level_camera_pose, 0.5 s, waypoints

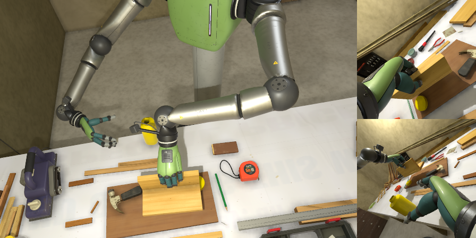R -333 894 593, 97 21 14, 14 0 -99, 96, tips 15 -13 123, 21 105 124, 4 106 125, -12 107 122, -28 104 102. L -101 852 358, 2 100 -6, 2 6 100, 11, tips 16 -34 124, 21 -60 126, 3 -59 125, -12 -59 121, -26 -59 109. Camera 1019, -6 82 57, 100 7 0
R417724398597521514514500401096t500500500i500500500m500500500r500500500l500500500 L475713339502600494502506600011t500500500i500500500m500500500r500500500l500500500

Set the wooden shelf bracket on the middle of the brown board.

Rt500499500m500499500r500500499l501499500 L463719336502600492497508600000t499464482i498526488m502514493r499502499l499501500
